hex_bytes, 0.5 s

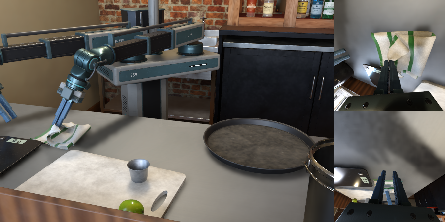R -556 439 1026, 52 85 -12, 28 -3 96, 19. L -374 441 978, -45 86 -24, 89 40 -24, 3. Camera 1407, 0 38 93, 100 0 0

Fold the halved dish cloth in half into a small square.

8048037FE800800800C1F82E7B283E4956589B5FFF
